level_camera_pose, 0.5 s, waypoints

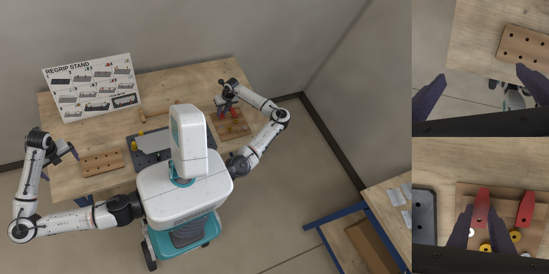R 286 1297 886, 0 100 0, 95 0 32, 27. L -444 1159 446, 0 100 1, 71 0 70, 128. Base. Camera 1328, 13 87 48, 99 -15 0
R572824471500600500595500532027 L389790361500600501571500570128 B500500500

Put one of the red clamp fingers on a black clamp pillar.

R568805469500600500595500532000
